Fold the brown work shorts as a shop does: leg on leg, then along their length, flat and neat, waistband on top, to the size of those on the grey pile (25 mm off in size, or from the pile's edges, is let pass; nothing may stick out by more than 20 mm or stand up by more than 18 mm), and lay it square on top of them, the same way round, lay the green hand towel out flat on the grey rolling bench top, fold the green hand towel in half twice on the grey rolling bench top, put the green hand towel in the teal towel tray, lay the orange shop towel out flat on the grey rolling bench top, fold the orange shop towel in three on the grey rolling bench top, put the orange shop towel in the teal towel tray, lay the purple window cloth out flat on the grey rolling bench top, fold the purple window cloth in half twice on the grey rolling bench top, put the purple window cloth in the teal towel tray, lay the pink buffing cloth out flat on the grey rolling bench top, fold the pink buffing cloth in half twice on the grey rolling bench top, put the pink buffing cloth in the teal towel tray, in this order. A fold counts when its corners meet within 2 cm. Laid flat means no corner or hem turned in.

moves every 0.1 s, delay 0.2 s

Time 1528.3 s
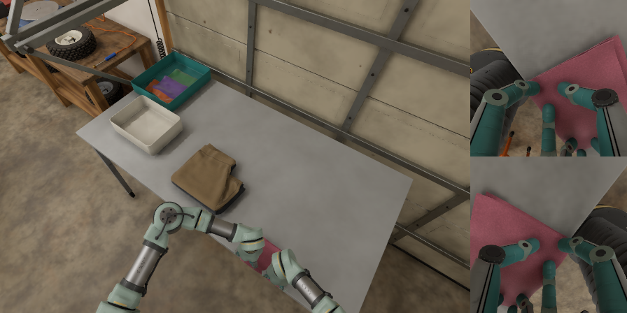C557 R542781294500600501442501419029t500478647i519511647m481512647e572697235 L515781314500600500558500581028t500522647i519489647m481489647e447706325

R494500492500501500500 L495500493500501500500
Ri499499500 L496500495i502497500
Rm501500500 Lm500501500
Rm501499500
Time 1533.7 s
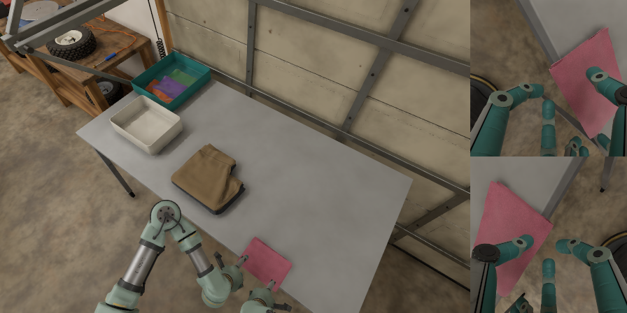C557 R532780282528587541450549429031t500466648i516509647m484509647e570691235 L505780300528587540550451571046t500562649i513492647m487492646e446701324

Rt500491501
Rt500491501 Lt500501500
Rt500491500 Lt500501500
Rt500491500
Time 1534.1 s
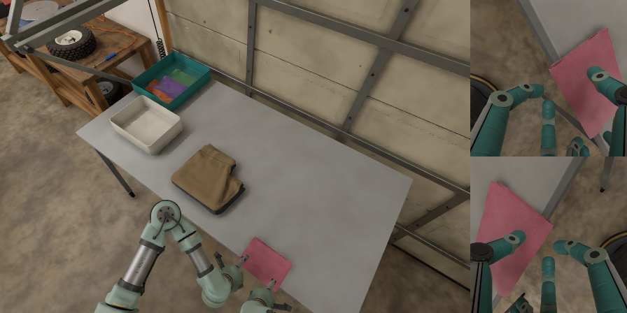C557 R532780282528587541450549429035t500455650i513508647m486508647e570691235 L505780300528587540550451571047t500563649i513492647m487492646e446701324

Rt500491500 Lt500501500
Rt500491499
Rt500492499 Lt500501500
Rt500494500
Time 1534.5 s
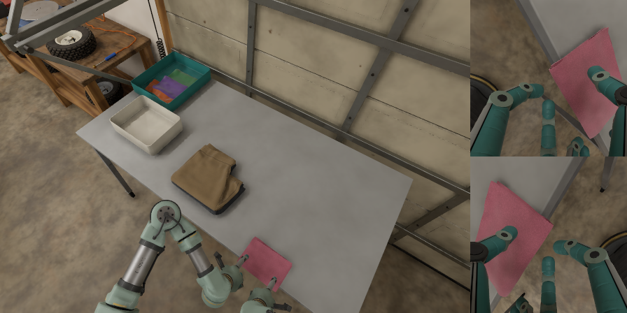C557 R532780282528587541450549429042t500444650i513508647m486508647e570691235 L505780300528587540550451571047t500564649i513492647m487492646e446701324

Lt500501500
R500499499t500497500
R500502499t500496500 L500502499501500500500t500501500
R501505498 L501505500
R501510499t500497500e499507503 L501510501t500501500
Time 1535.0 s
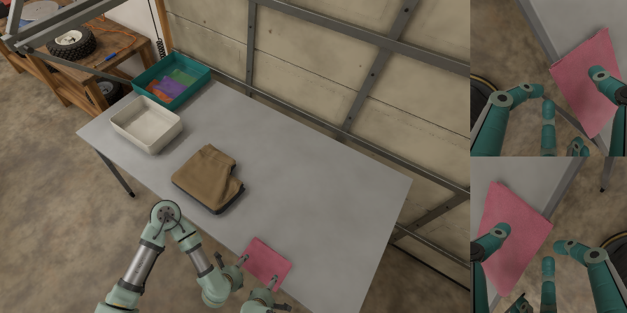C557 R532781282528587541450549429047t500437649i513508647m486508647e570691235 L505780300528587540550451571048t500565649i513492647m487492646e446702324

R502513499t500497500 L501513503
R502515501t500497500 L503516503t500501500
R503515503t500497500 L505515505t500501500
R505512506500500499500t500497500 L508512507501500499500
